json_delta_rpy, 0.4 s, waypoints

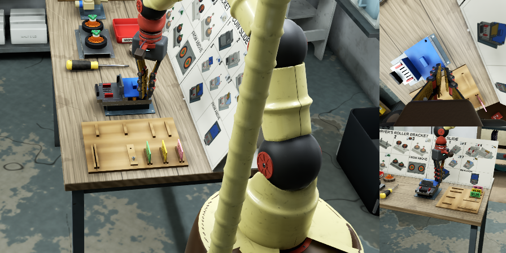R 671 -71 80, 0 0 -100, -73 -68 0, 8. Base. Camera -655 734 1113, 65 -48 -60, -53 -84 10

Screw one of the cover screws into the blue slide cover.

{"arm": {"position": {"x": 1.6, "y": 0.5, "z": -1.2}, "rotation": {"roll": 0.2, "pitch": -0.1, "yaw": -17.4}, "grip": 0.05}, "base": {"forward": 0.0, "left": -0.1, "turn_left": 0.0}}
